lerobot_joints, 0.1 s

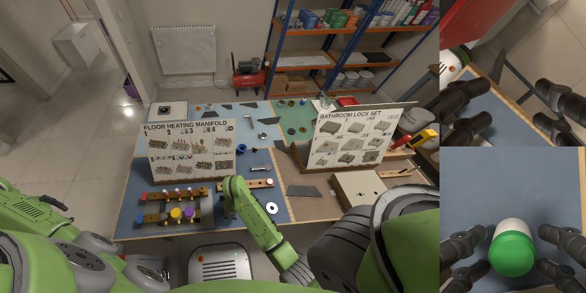R joints -27 -40 49 86 141 116 -1, 314 -79 42, 0 0 -100, -98 19 0, 45, tips 19 -31 147, 18 31 147, -18 30 147, -18 -30 146. L joints 59 -16 78 48 125 141 -70, 297 559 201, 0 0 -100, 72 69 0, 40, tips 18 28 147, 18 -28 146, -18 -28 146, -18 28 147. Torso joints 847. Base. Head -6 54. Camera 104 -6 844, 58 -6 -81, -10 -100 0
{"right_j1.pos": -26.7, "right_j2.pos": -39.9, "right_j3.pos": 48.7, "right_j4.pos": 86.1, "right_j5.pos": 141.2, "right_j6.pos": 116.3, "right_j7.pos": -1.1, "right_grip.pos": 36, "right_thumb_x.pos": 18.6, "right_thumb_y.pos": -30.7, "right_thumb_z.pos": 146.6, "right_index_x.pos": 18.4, "right_index_y.pos": 30.5, "right_index_z.pos": 146.5, "right_middle_x.pos": -18.4, "right_middle_y.pos": 30.4, "right_middle_z.pos": 146.5, "right_ring_x.pos": -18.4, "right_ring_y.pos": -30.5, "right_ring_z.pos": 146.4, "left_j1.pos": 59.1, "left_j2.pos": -15.8, "left_j3.pos": 77.8, "left_j4.pos": 47.6, "left_j5.pos": 125.2, "left_j6.pos": 141.1, "left_j7.pos": -69.9, "left_grip.pos": 32, "left_thumb_x.pos": 18.4, "left_thumb_y.pos": 27.6, "left_thumb_z.pos": 146.7, "left_index_x.pos": 18.4, "left_index_y.pos": -28.3, "left_index_z.pos": 146.5, "left_middle_x.pos": -18.4, "left_middle_y.pos": -27.7, "left_middle_z.pos": 146.3, "left_ring_x.pos": -18.4, "left_ring_y.pos": 28.0, "left_ring_z.pos": 146.8, "t1.pos": 847.5, "forward.pos": 0.0, "left.pos": 0.0, "turn_left.pos": 0.0, "pan.pos": -5.7, "tilt.pos": 54.4}

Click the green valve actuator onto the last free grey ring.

{"right_j1.pos": -26.7, "right_j2.pos": -39.9, "right_j3.pos": 48.7, "right_j4.pos": 86.1, "right_j5.pos": 141.2, "right_j6.pos": 116.2, "right_j7.pos": -1.0, "right_grip.pos": 31, "right_thumb_x.pos": 18.6, "right_thumb_y.pos": -24.7, "right_thumb_z.pos": 146.6, "right_index_x.pos": 18.4, "right_index_y.pos": 25.5, "right_index_z.pos": 146.5, "right_middle_x.pos": -18.4, "right_middle_y.pos": 25.4, "right_middle_z.pos": 146.5, "right_ring_x.pos": -18.4, "right_ring_y.pos": -25.5, "right_ring_z.pos": 146.4, "left_j1.pos": 59.1, "left_j2.pos": -15.8, "left_j3.pos": 77.8, "left_j4.pos": 47.6, "left_j5.pos": 125.2, "left_j6.pos": 141.1, "left_j7.pos": -69.9, "left_grip.pos": 32, "left_thumb_x.pos": 18.4, "left_thumb_y.pos": 27.5, "left_thumb_z.pos": 146.9, "left_index_x.pos": 18.4, "left_index_y.pos": -28.3, "left_index_z.pos": 146.5, "left_middle_x.pos": -18.4, "left_middle_y.pos": -27.6, "left_middle_z.pos": 146.3, "left_ring_x.pos": -18.4, "left_ring_y.pos": 28.4, "left_ring_z.pos": 146.7, "t1.pos": 847.5, "forward.pos": 0.0, "left.pos": -0.1, "turn_left.pos": 0.0, "pan.pos": -5.7, "tilt.pos": 54.4}
